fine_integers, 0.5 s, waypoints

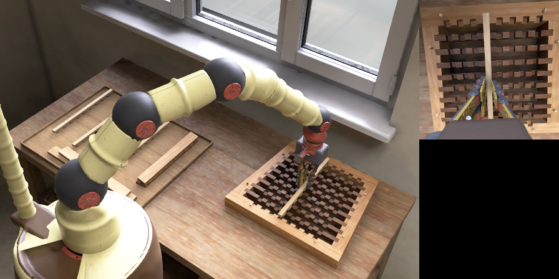R 672 -325 81, 0 0 -100, -3 -100 0, 13. Base. Camera -485 -761 1388, 59 43 -68, 58 -81 0
67221,-32523,8075,31410,-430,3,1319,0,0,0

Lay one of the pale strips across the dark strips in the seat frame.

67074,-32541,7584,31413,-429,0,930,4,-14,-1
